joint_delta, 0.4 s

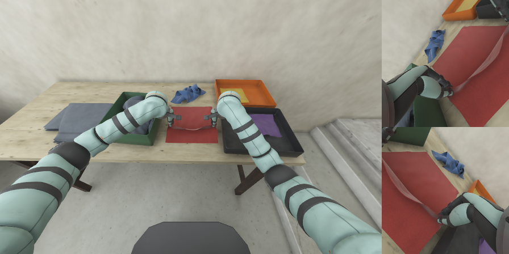R joints 50 18 -20 92 57 -116 67, 581 -112 855, -12 -1 -99, 99 9 -12, 0, tips 13 34 105, 17 44 106, 4 39 105. L joints 63 36 -46 93 70 -100 81, 580 99 857, -12 0 -99, -99 10 12, 0, tips 14 -36 105, 20 -42 105, 4 -43 106. Torso joints 207. Base. Head 0 40. Camera 165 0 1328, 64 0 -76, 0 -100 0

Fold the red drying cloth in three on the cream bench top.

R510495499471492509502500t501515495i499489496m500497498 L508488498467503500499500t500487495i498509496m500505498 B500500500
